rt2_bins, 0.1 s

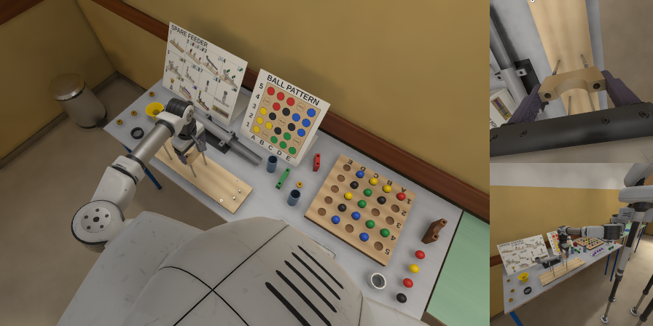R 556 371 943, -1 0 -100, -96 26 1, 90. Base. Camera 188 20 1770, 42 18 -89, 37 -93 -1

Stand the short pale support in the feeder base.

0 128 128 127 128 128 128 70 128 128 128
